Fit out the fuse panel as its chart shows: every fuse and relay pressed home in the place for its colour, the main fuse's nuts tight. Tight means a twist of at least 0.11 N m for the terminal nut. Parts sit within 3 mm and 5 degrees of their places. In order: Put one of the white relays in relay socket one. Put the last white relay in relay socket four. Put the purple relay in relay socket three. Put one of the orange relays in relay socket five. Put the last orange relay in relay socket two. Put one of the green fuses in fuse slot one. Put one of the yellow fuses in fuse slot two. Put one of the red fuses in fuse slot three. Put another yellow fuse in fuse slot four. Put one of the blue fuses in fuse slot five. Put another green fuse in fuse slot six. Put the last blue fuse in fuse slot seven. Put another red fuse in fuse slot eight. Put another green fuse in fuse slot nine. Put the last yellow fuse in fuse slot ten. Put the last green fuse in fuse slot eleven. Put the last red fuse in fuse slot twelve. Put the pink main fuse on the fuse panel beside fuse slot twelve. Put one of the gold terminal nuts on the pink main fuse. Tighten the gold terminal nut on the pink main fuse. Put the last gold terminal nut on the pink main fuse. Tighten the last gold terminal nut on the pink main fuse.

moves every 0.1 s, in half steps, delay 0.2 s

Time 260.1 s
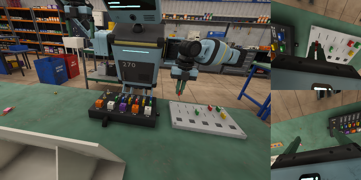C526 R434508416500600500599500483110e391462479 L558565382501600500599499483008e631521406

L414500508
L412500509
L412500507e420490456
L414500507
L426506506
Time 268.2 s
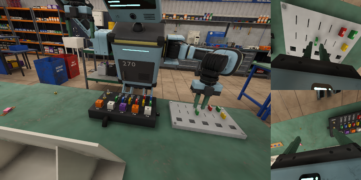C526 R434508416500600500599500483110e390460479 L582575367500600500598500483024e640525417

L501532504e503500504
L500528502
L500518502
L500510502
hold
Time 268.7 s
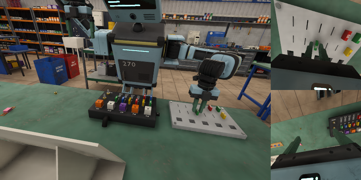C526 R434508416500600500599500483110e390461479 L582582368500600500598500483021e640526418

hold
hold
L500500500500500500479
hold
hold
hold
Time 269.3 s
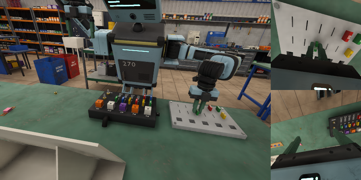C526 R434508416500600500599500483110e390460479 L582583368500600500598500483009e640526418

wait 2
L500486500
L498472500
L498456498
L494446501
L485434505
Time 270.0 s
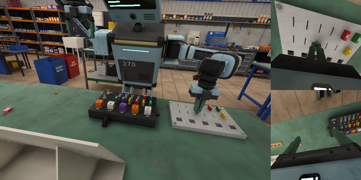C526 R434508416500600500599500483110e390460479 L582580368500600500599500483008e640526418

L469432508
L447452512
L428478518
L421494521e460492453
L419500522
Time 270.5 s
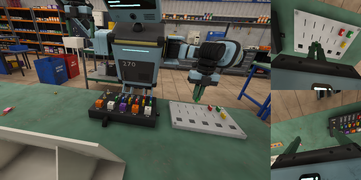C526 R434508416500600500599500483110e390460479 L575564370500600500598500483008e637522413

L417500522
L416502520
L417502522e441494450
L417500524
L415498525
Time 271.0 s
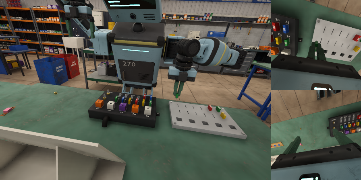C526 R434508416500600500599500483110e391460479 L553564376500600500598500483008e624521400

L413498523
L415502523
L415502523
L415502523e419490469
L417504522
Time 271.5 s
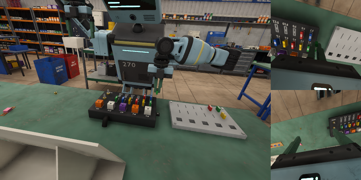C526 R434508416500600500599500483110e391461479 L530564382500600500598500483008e606520388

L432510517
L450518514
L473520507
L491522504
L500514500
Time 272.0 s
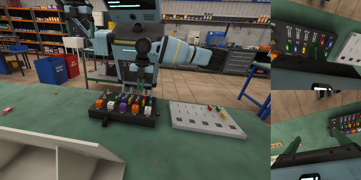C526 R434508416500600500599500483110e391461479 L510566387500600500598500483008e587520382

hold
L500500500
hold
hold
hold
L502502502
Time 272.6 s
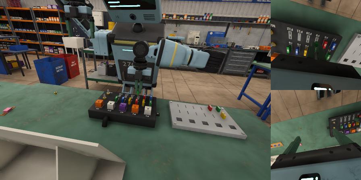C526 R434508416500600500599500483110e391461479 L509569388500600500598500483008e586522381

L503506504
L503510504
L502510502
L502510502
L500510502
L500512500
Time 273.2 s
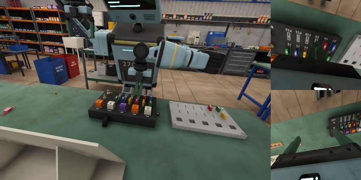C526 R434508416500600500599500483110e391461479 L510571388500600500598500483008e586523381

L500512500
L500512500
L500512500
L502514500
L502516500
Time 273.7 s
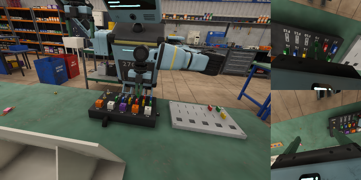C526 R434508416500600500599500483110e391461479 L510574388500600500598500483008e587524382

L502516502
L500520502
L500522500
L502520500
L502524502
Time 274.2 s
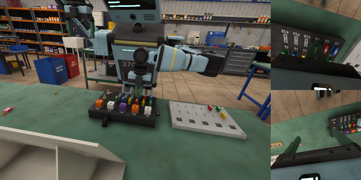C526 R434508416500600500599500483110e391461479 L510576388500600499598500483008e587526382

L502530502
L500500498
L500500500
hold
hold
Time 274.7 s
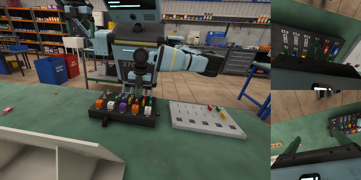C526 R434508416500600500599500483110e391461479 L510576388500600500598500483008e587526382

hold
hold
L502498500
L502496500
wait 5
L500500500500500500500
hold
hold
hold
L500500500500500500514
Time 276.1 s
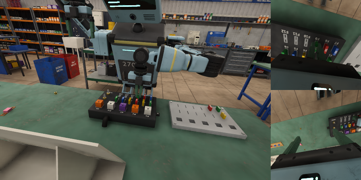C526 R434508416500600500599500483110e391461479 L510576388499600500598501483008e587526382

L500500500500500500513
hold
hold
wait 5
L502484500500500498500
L504470499
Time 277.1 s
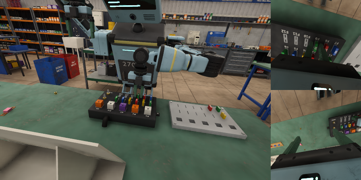C526 R434508416500600500599500483110e391461479 L510576388500600500598500483021e587526382

L513460495
L531462492500500500503
L558474485
L579490479
L589498477
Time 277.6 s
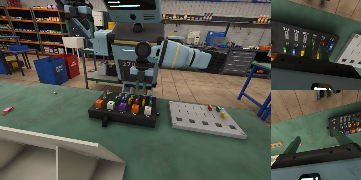C526 R434508416500600500599500483110e391461479 L513568387500600500598500483023e590522382

L592498478
L590498479e584498543
L590498479
L590500479
L587500477
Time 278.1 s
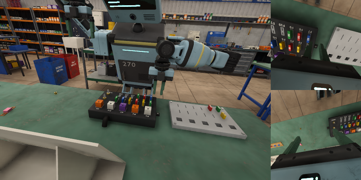C526 R434508416500600500599500483110e390461479 L536567381500600500598500483024e612522391

L587500477
L587502477
L587502477
L588502479
L586504479
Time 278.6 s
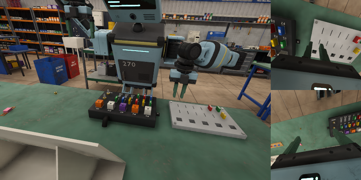C526 R434508416500600500599500483110e390461479 L560567375500600500598500483024e630523405

L586502479
L588500479
L588498479
L588498479
L586500479
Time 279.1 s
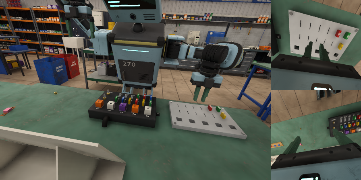C526 R434508416500600500599500483110e390461479 L583567370500600500598500483024e641524419

L585500477
L579504477
L560522482
L537538491
L516538497
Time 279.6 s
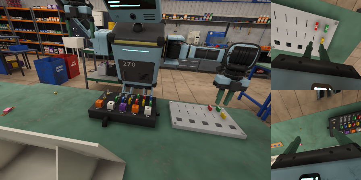C526 R434508416500600500599500483110e390461479 L606567364500600500598500483024e646523429

L502530502
L498518502
hold
hold
hold
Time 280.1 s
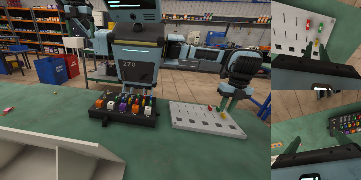C526 R434508416500600500599500483110e390461479 L611575363500600500598500482024e647525431

hold
L502506500500500500497
L502514498
L504526497
L504530497
L502526500
L500518500
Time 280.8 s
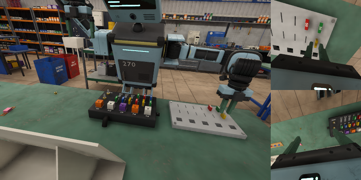C526 R434508416500600500599500483110e390461479 L611579362500600500598500483021e647525431

hold
hold
hold
L500500500500500500479
hold
hold
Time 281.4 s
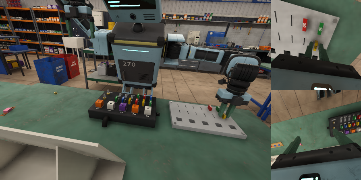C526 R434508416500600500599500483110e390461479 L612583362500600500598500483021e647526431

hold
hold
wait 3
L500488500
L500472500
L500454500
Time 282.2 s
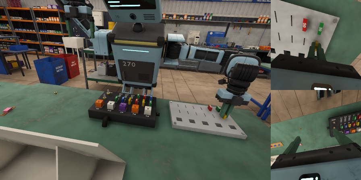C526 R434508416500600500599500483110e390461479 L612583362500600500598500483008e647526431

L496442499e499484494
L484434503
L469436508
L446458515
L426482518
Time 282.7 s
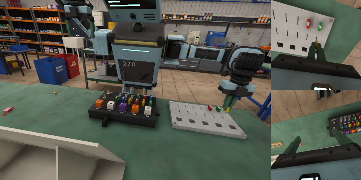C526 R434508416500600500599500483110e390460479 L610570362500600499598500483008e647523430

L415496523
L412500521e483496465
L414500521
L414498521
L414496521
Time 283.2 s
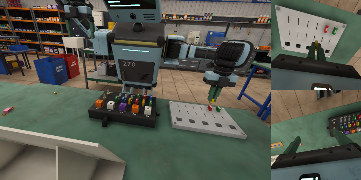C526 R434508416500600500599500483110e391461479 L591564367501600500598499483008e643522423

L417498522
L416500520
L414500517
L414500519e449492447
L414500521
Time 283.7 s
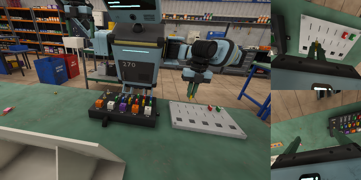C526 R434508416500600500599500483110e391461479 L568564373501600500598499483008e634522410

L414498521
L414502521
L414500521
L415502523e430492454
L417502522
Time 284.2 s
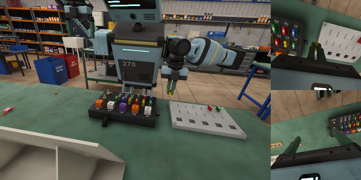C526 R434508416500600500599500483110e390460479 L545564378501600500598499483008e619521396

L416500520
L414498519
L414500519
L414500521
L419502522
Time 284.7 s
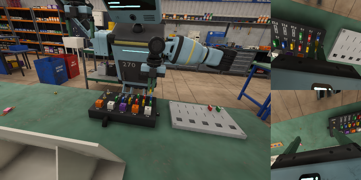C526 R434508416500600500599500483110e391461479 L522564384501600500598499483008e598520385

L430510518e433496489
L447518512
L473522505
L490524502
L498514500
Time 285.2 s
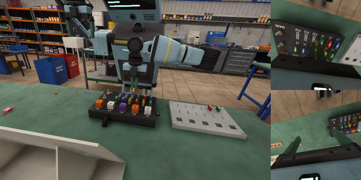C526 R434508416500600500599500483110e391461479 L502566389501600500598499483008e578519380

hold
hold
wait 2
L500502498
L500506498
L500510498
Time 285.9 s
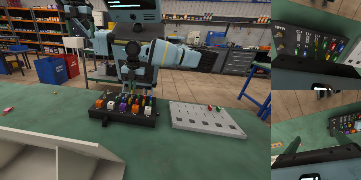C526 R434508416500600500599500483110e391461479 L501569389500600500598500483008e577521380

L502512498
L502512500
L500512500
L500510500
L500512500
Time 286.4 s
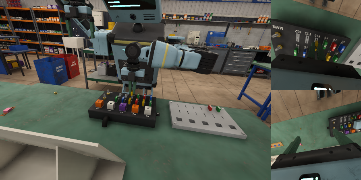C526 R434508416500600500599500483110e391461479 L501572389500600500598500483008e578523380

L500512500
L500512500
L500516498
L500516498
L500516498
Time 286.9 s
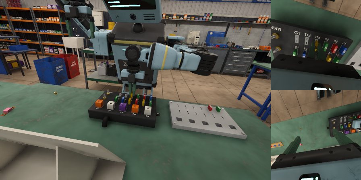C526 R434508416500600500599500483110e391461479 L501574389500600500598500483008e578524380

L500520498
L500522498
L500522498
L500526500
L500502498
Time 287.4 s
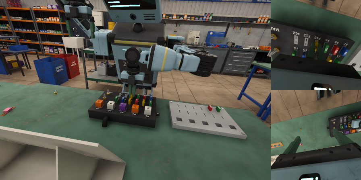C526 R434508416500600500599500483110e391461479 L501576389500600500598500483008e578525380

hold
hold
hold
hold
hold
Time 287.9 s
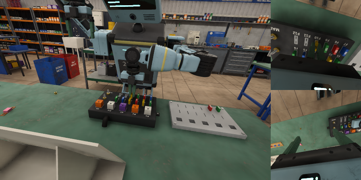C526 R434508416500600500599500483110e390461479 L501576389500600500598500482008e578526380

L498498500
L498494500
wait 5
L500500500
hold
hold
hold
hold
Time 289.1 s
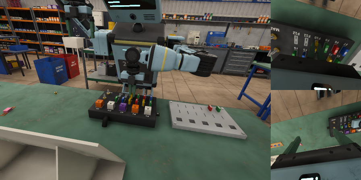C526 R434508416500600500599500483110e391461479 L501576389500600500598500483008e578525380

hold
hold
hold
L500500500500500500515
L500500500500500500513
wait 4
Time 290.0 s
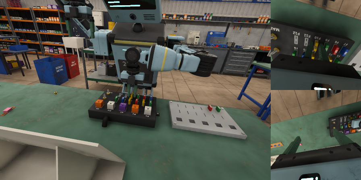C526 R434508416500600500599500483110e391461479 L501576389500600500598500483021e578525380

L500484500
L504466497
L519458494
L541462492500500500503
L568476491
L586492492
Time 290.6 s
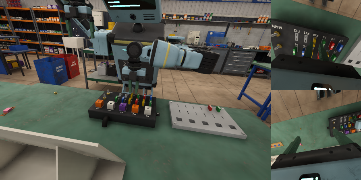C526 R434508416500600500599500483110e391461479 L504569388500600500598500482022e579523380

L594498492
L594498492
L598500489
L599502487e595498547
L597500487
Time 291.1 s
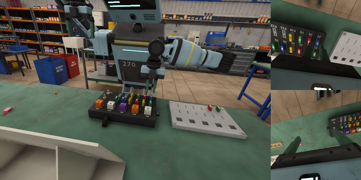C526 R434508416500600500599500483110e390461479 L527567386500600500598500482024e601522386

L595498488
L594500490
L594504490
L596502490e571496572
L598500491
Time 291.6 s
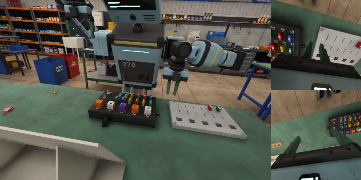C526 R434508416500600500599500483110e391461479 L553567383500600500598500482024e625523401

L598498491
L598498489
L598496489
L596496490
L596498490
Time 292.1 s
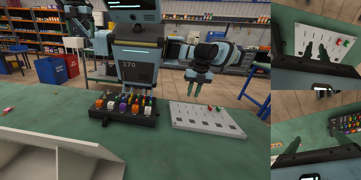C526 R434508416500600500599500483110e391461479 L580567380500600500598500482024e642523421

L598502489
L598504489
L591506488
L568522491
L540538496
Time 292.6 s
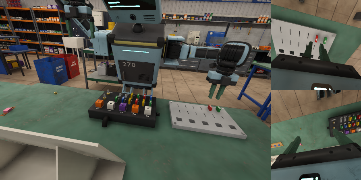C526 R434508416500600500599500483110e391461479 L606567377500600500598500482024e650523438

L518540499
L506532501
L500516502
hold
hold
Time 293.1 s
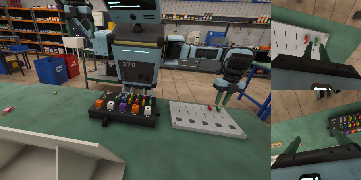C526 R434508416500600500599500483110e391461479 L614575376500600500598500482024e651523443

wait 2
L500510498500500500497
L502518498
L502526498
L500530500
L500528502
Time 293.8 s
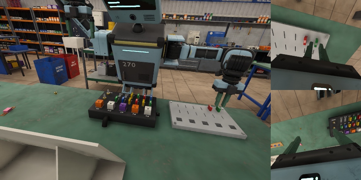C526 R434508416500600500599500483110e391461479 L614577376500600500598500482021e651523443

L500520500
hold
L500502500
hold
hold
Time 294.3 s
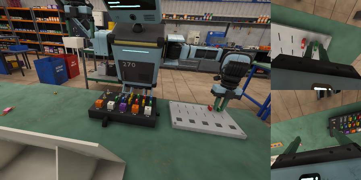C526 R434508416500600500599500483110e391461479 L614583376500600500598500482021e651524443

L500500500500500500479
hold
hold
hold
hold
hold
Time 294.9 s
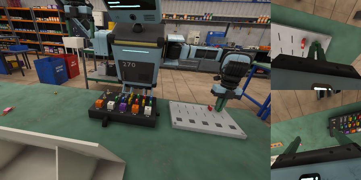C526 R434508416500600500599500483110e391461479 L614583376500600500598500482008e651524443

L500488500
L500472502
L502456502
L498444502
L486436503
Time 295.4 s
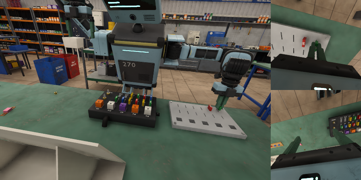C526 R434508416500600500599500483110e391461479 L614579376500600500598500482008e651523443

L470436504
L448454506
L426478508e488494461
L416494508
L412502509
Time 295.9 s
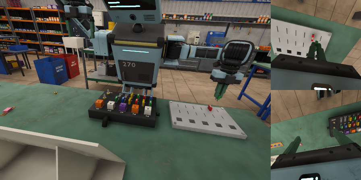C526 R434508416500600500599500483110e391461479 L606564377500600500598500483008e650522440

L412504511e479500443
L410500511
L412498511
L412500511
L414500510
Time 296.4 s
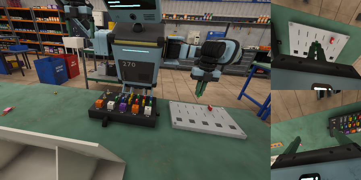C526 R434508416500600500599500483110e390461479 L582564380501600500598499483008e645522426

L414498510
L414500510
L414502508e443494436
L414502507
L412498507
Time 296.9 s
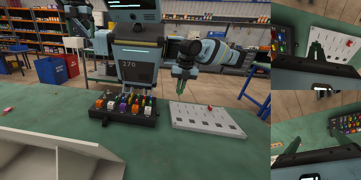C526 R434508416500600500599500483110e391461479 L559564383501600500598499483008e632522408

L412498509
L414500508
L414500510
L412502511e419492459
L414502510
